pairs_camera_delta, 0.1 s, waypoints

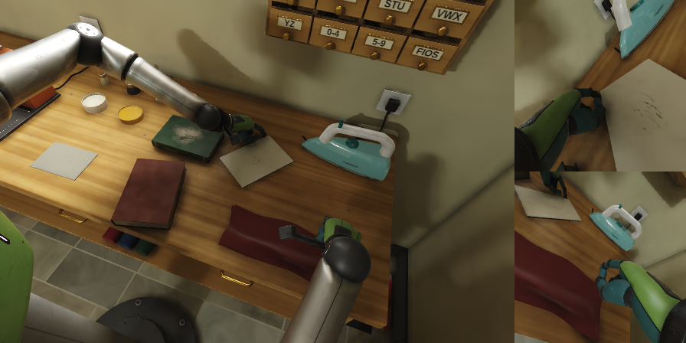R 156 180 650, -6 61 79, 40 -71 58, 0, tips 33 78 94, 28 110 121, 5 40 64, -10 38 59, -22 38 55. L -33 -101 960, 8 52 85, -78 56 -27, 0, tips 33 -78 94, 28 -110 121, 6 -40 64, -10 -38 58, -22 -38 54. Camera 696, 6 -61 -79

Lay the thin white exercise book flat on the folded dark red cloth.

R: position x=+0 y=+0 z=+0 rotation rx=-0.6 ry=-0.1 rz=+0.5 thumb thumb_x=+0 thumb_y=+0 thumb_z=+0 index index_x=+0 index_y=+0 index_z=+0 middle middle_x=+0 middle_y=-1 middle_z=+1 ring ring_x=+0 ring_y=-1 ring_z=+0 little little_x=+0 little_y=+0 little_z=+0 | L: position x=+44 y=+27 z=-17 rotation rx=+0.0 ry=+0.5 rz=+0.8 thumb thumb_x=+0 thumb_y=+0 thumb_z=+2 index index_x=+0 index_y=+1 index_z=+0 middle middle_x=+0 middle_y=+0 middle_z=+0 ring ring_x=+0 ring_y=-1 ring_z=+0 little little_x=+1 little_y=+0 little_z=+0
